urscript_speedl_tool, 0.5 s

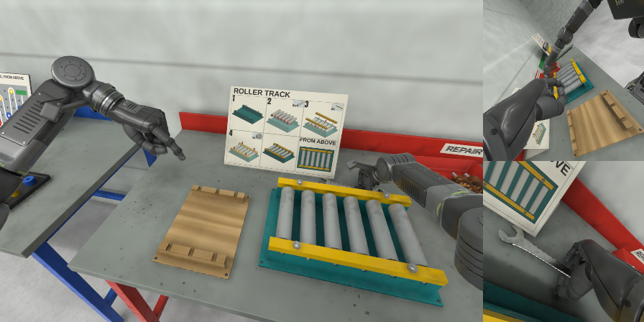R 413 582 554, 0 100 0, 26 0 96, 16, tips 17 25 106, 17 68 108, 6 43 71, -10 40 62, -22 40 55. L -191 317 415, 26 97 -5, -95 26 19, 0, tips 32 -78 95, 28 -109 121, 5 -40 64, -10 -38 59, -22 -37 55. Base. Camera 571, -1 63 78, 100 1 0

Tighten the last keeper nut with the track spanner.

speedl(in_tool([0.041, -0.002, -0.003, 0.00, 0.00, 0.00]), a=5) # right
rq_move(212) # right
set_thumb([0.000, 0.000, 0.000]) # right
set_index([0.000, 0.000, 0.000]) # right
set_middle([0.000, 0.000, 0.005]) # right
set_ring([0.000, 0.003, 0.008]) # right
set_little([0.001, -0.002, 0.008]) # right
speedl(in_tool([0.000, 0.000, 0.000, 0.00, 0.00, 0.00]), a=5) # left
rq_move(255) # left
set_thumb([0.000, 0.000, 0.000]) # left
set_index([0.000, 0.000, 0.000]) # left
set_middle([0.000, 0.000, 0.000]) # left
set_ring([0.000, 0.000, 0.000]) # left
set_little([0.000, 0.000, 0.000]) # left
set_base([0.000, 0.000, 0.000])
